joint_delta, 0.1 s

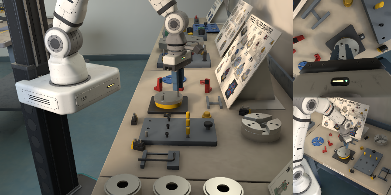R joints -16 24 121 0 34 19, 489 118 79, 1 0 -100, -5 -100 0, 20. Torso joints 524. Base. Camera 981 -771 468, -53 75 -39, 83 56 -5

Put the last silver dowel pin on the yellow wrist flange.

R535480499501522464501
